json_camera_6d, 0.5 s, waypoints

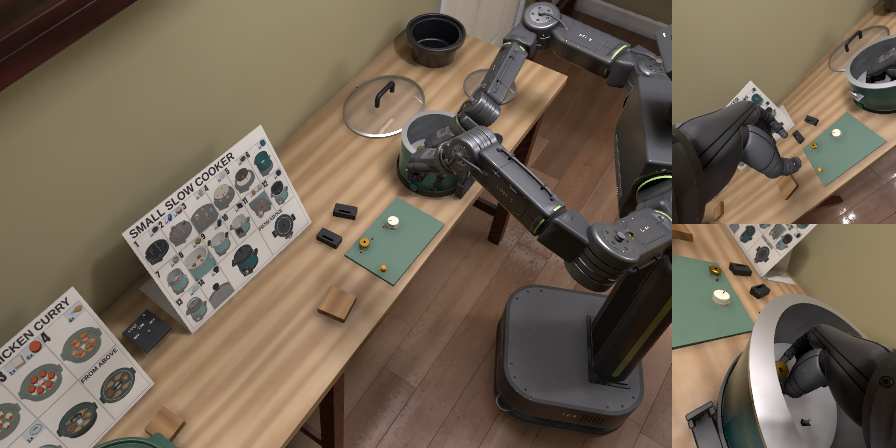R 261 -156 1781, -2 72 70, -99 -9 7, 12, tips 13 23 105, 13 56 105, 6 38 53, -9 36 47, -18 35 43. L 189 -92 1420, 1 60 80, 76 52 -39, 20, tips 13 -17 104, 13 -62 105, 6 -37 62, -9 -34 55, -19 -34 49. Base. Camera 1399, 0 -60 -80
{"right": {"position": [0.261, -0.156, 1.781], "rotation": [-0.108, 0.691, -0.715, -0.994, -0.087, 0.067], "gripper": 0.012, "thumb": [0.013, 0.023, 0.105], "index": [0.013, 0.056, 0.105], "middle": [0.006, 0.038, 0.053], "ring": [-0.009, 0.036, 0.047], "little": [-0.018, 0.035, 0.043]}, "left": {"position": [0.189, -0.092, 1.420], "rotation": [0.649, -0.614, 0.449, 0.761, 0.515, -0.395], "gripper": 0.020, "thumb": [0.013, -0.017, 0.104], "index": [0.013, -0.062, 0.105], "middle": [0.006, -0.037, 0.062], "ring": [-0.009, -0.034, 0.055], "little": [-0.019, -0.034, 0.049]}, "base": [0.000, 0.000, 0.000]}

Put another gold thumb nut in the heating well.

{"right": {"position": [0.261, -0.156, 1.782], "rotation": [-0.109, 0.690, -0.715, -0.994, -0.087, 0.067], "gripper": 0.013, "thumb": [-0.001, 0.023, 0.104], "index": [0.027, 0.056, 0.105], "middle": [0.006, 0.038, 0.056], "ring": [-0.009, 0.036, 0.050], "little": [-0.018, 0.034, 0.046]}, "left": {"position": [0.189, -0.091, 1.420], "rotation": [0.649, -0.615, 0.448, 0.761, 0.516, -0.395], "gripper": 0.020, "thumb": [0.014, -0.016, 0.104], "index": [0.014, -0.061, 0.105], "middle": [0.006, -0.037, 0.062], "ring": [-0.009, -0.034, 0.055], "little": [-0.018, -0.034, 0.049]}, "base": [0.000, 0.000, 0.000]}
